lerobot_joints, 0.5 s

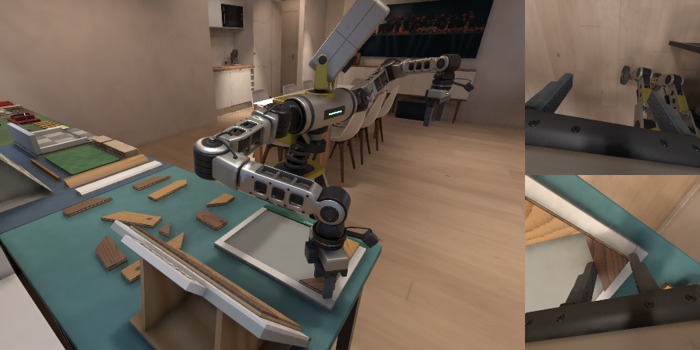R joints 75 76 -86 101 -95 81 -32, 401 -404 37, -1 0 -100, 84 -54 -1, 48. L joints 21 109 -3 118 115 -98 26, 297 396 251, 0 0 -100, 0 -100 0, 110. Torso joints 380. Base. Camera 653 -800 531, -68 59 -44, 66 75 -1
{"right_j1.pos": 75.5, "right_j2.pos": 76.4, "right_j3.pos": -85.8, "right_j4.pos": 101.1, "right_j5.pos": -94.9, "right_j6.pos": 81.2, "right_j7.pos": -32.1, "right_grip.pos": 44, "left_j1.pos": 21.4, "left_j2.pos": 108.8, "left_j3.pos": -2.6, "left_j4.pos": 118.1, "left_j5.pos": 115.0, "left_j6.pos": -98.3, "left_j7.pos": 26.0, "left_grip.pos": 100, "t1.pos": 379.8, "forward.pos": 0.0, "left.pos": 0.0, "turn_left.pos": 0.0}

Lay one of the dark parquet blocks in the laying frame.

{"right_j1.pos": 75.6, "right_j2.pos": 76.3, "right_j3.pos": -85.7, "right_j4.pos": 101.2, "right_j5.pos": -95.3, "right_j6.pos": 81.1, "right_j7.pos": -31.9, "right_grip.pos": 60, "left_j1.pos": 21.4, "left_j2.pos": 108.8, "left_j3.pos": -2.6, "left_j4.pos": 118.1, "left_j5.pos": 115.0, "left_j6.pos": -98.3, "left_j7.pos": 26.0, "left_grip.pos": 100, "t1.pos": 379.8, "forward.pos": 0.0, "left.pos": 0.0, "turn_left.pos": 0.0}
